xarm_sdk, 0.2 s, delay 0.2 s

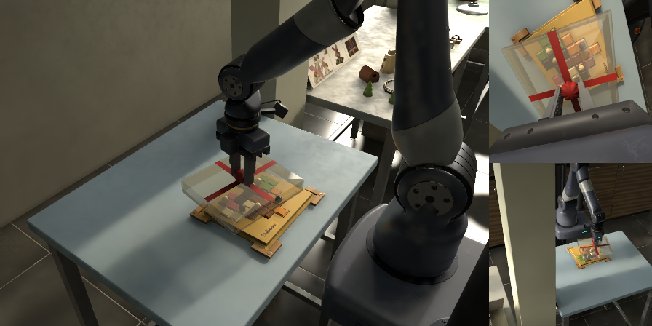R 414 51 99, 0 1 -100, -98 21 0, 31. Base. Camera 2 622 660, 46 -65 -60, -81 -58 0
arm.set_servo_cartesian([414.1, 50.6, 98.5, 180.0, 0.4, -102.4])
arm.set_gripper_position(238)
base.move(0.0, 0.0, 0.0)

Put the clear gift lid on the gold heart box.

arm.set_servo_cartesian([391.6, 21.1, 84.3, 179.9, -0.2, -91.6])
arm.set_gripper_position(177)
